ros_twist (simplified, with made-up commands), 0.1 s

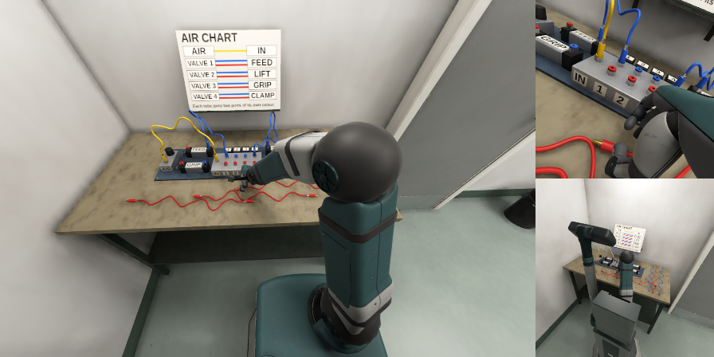R 507 283 880, -2 36 -93, 100 6 1, 12, tips 17 28 107, 18 66 107, 6 44 75. Base. Head 0 49. Camera 18 173 1473, 66 0 -75, -1 -100 0

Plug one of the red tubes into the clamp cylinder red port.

twist: {linear: {x: -0.011, y: 0.003, z: -0.071}, angular: {x: 0.10, y: 0.09, z: -0.08}}
gripper: {position: 0.012}
thumb: {thumb_x: 0.000, thumb_y: 0.000, thumb_z: 0.000}
index: {index_x: 0.000, index_y: 0.000, index_z: 0.000}
middle: {middle_x: 0.000, middle_y: 0.000, middle_z: 0.000}
cmd_vel: {linear: {x: 0.000, y: 0.000}, angular: {z: 0.00}}
head: {pan: 0.00, tilt: 0.00}
